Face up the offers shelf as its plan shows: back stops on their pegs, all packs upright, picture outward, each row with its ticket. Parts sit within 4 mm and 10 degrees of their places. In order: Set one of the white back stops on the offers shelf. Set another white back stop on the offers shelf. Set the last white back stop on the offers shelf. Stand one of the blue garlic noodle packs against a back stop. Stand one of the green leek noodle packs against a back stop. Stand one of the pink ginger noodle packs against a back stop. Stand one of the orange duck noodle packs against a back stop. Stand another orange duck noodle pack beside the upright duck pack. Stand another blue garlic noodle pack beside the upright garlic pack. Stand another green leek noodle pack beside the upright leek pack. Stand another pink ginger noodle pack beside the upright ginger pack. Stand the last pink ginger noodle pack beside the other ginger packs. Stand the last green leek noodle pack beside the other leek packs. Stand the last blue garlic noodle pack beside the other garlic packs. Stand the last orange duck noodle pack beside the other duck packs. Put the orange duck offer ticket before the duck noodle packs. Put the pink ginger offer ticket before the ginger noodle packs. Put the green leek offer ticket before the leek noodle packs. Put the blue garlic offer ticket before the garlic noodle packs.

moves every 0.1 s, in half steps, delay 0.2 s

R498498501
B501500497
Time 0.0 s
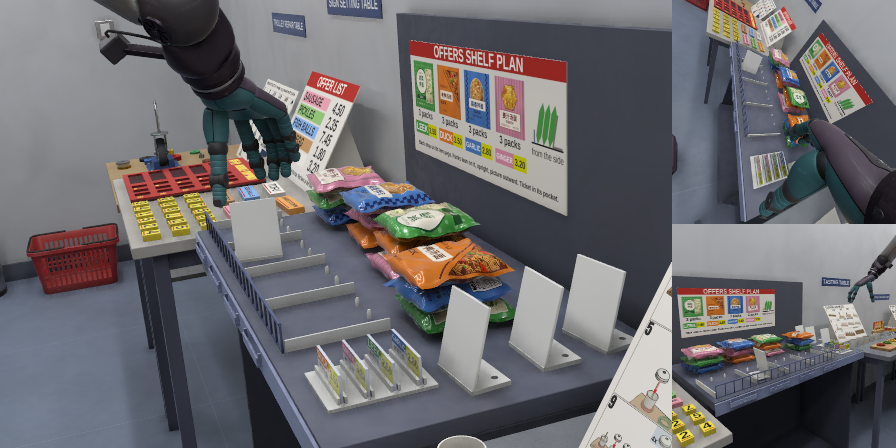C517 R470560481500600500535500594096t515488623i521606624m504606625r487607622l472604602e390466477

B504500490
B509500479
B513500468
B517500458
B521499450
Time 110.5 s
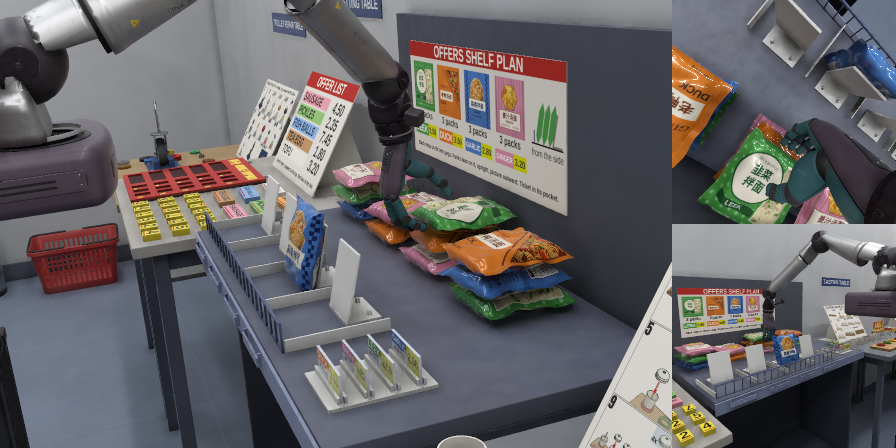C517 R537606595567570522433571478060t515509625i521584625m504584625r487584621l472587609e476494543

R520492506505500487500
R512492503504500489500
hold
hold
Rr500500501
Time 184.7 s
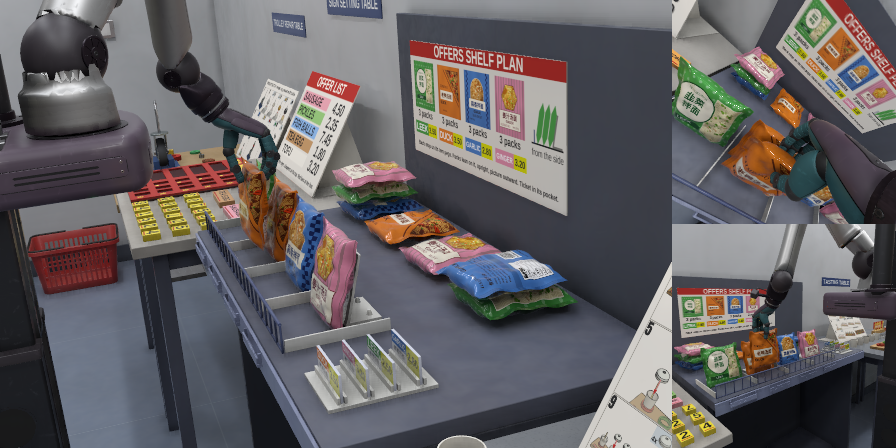C517 R454595627501600495595501532026t515524624i521566625m504566625r487566622l473563609e431460592

R498532496
R497520497
Rm501489495r500496499l499500500
R498502496
hold
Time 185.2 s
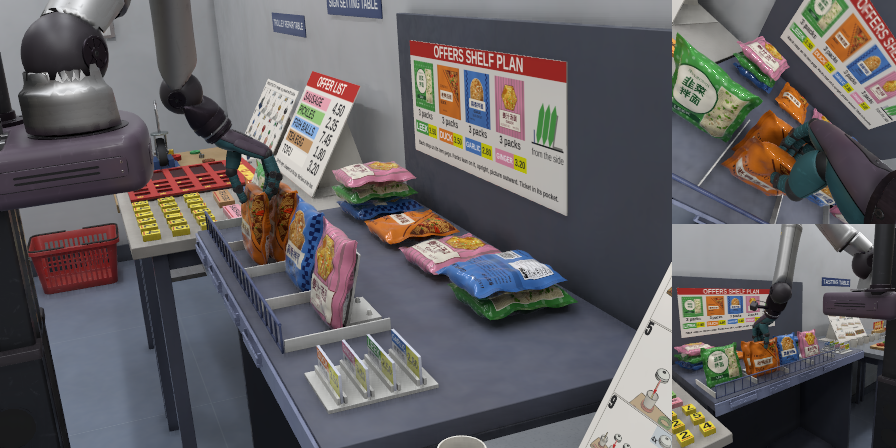C517 R454603627501600494595501532026t515524624i521565625m504566625r488566622l474564609e433466597

hold
R497498497t500526492i499486496m500492497r500497499l500499500
R494498496t500509498i500495499m500497499r500499500
Rt500499500i500501500m500501500r500501500l500501500
R494496496t500497500i500503500m500503500r500503500l500504500
R498488496t500496500i500505500m500505500r500505500
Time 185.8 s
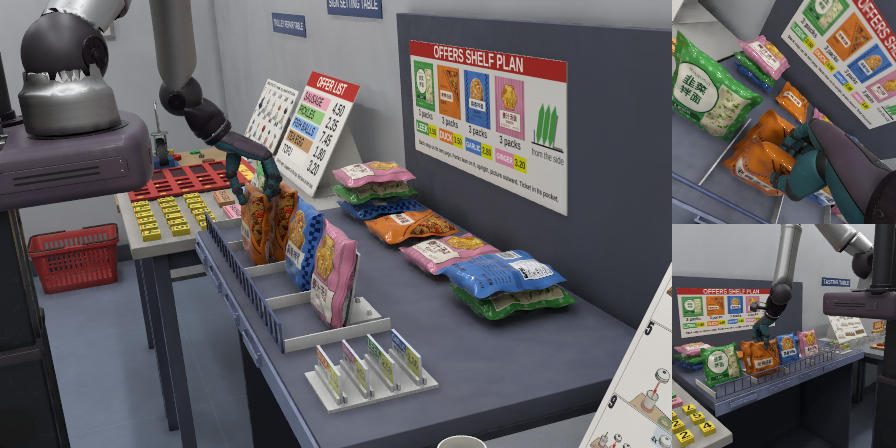C517 R454603627501600494595501532028t515523624i521566625m505566625r488566622l473564609e433466597

R501478497t500493500i500509500m500509500r500509500l500512500
R505468497t500496500i500507500m500507500
R506462499t500499500m500504500
R504450500r500501500
R503438501
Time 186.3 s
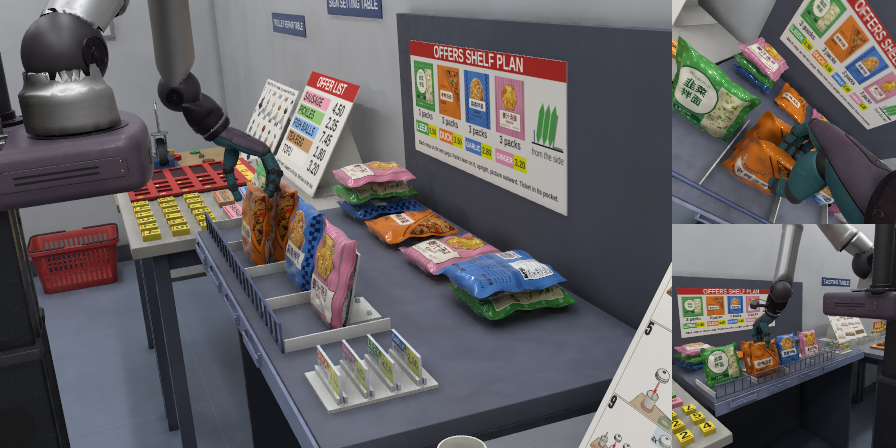C517 R454599627501600494595501532044t515517624i521575626m505575625r488576622l473576609e432462594

R502432499t500501500
R501434497
R498446496
R498460496
R498476496
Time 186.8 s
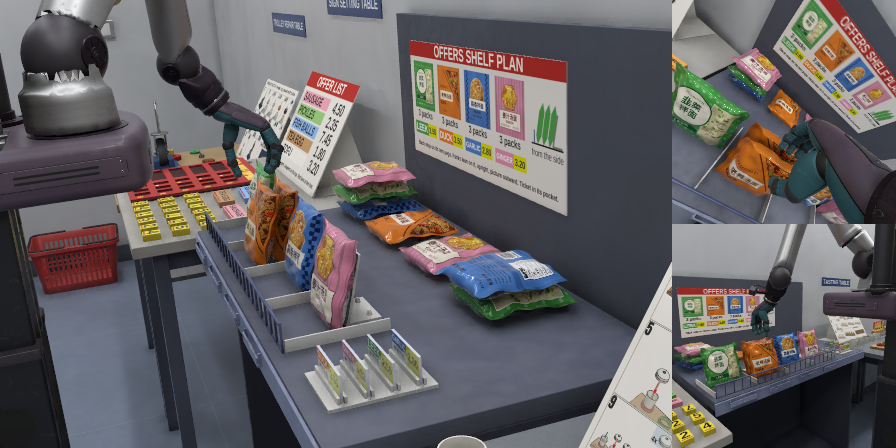C517 R455587627501600495595501532043t515518624i521576626m505576625r488576622l473577609e428453584

hold
R499496498
hold
hold
R516500482500518504500t500491500i500509500m499509500r500509500l500507500
